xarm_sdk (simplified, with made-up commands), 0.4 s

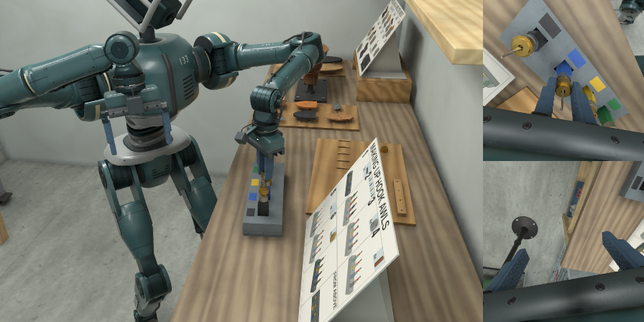R 428 -217 1115, 14 0 -99, 26 97 4, 110. L 459 103 943, 0 0 -100, -100 8 0, 23. Base. Camera 1298 -543 1565, -72 49 -48, 57 82 -2
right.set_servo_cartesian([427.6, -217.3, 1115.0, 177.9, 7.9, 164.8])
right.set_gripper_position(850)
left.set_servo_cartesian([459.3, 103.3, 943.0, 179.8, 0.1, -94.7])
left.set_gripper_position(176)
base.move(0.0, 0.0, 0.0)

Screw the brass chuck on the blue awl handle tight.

right.set_servo_cartesian([427.7, -217.2, 1114.9, 177.9, 7.9, 164.8])
left.set_servo_cartesian([459.2, 104.1, 942.9, 179.9, 0.0, -146.2])
left.set_gripper_position(96)
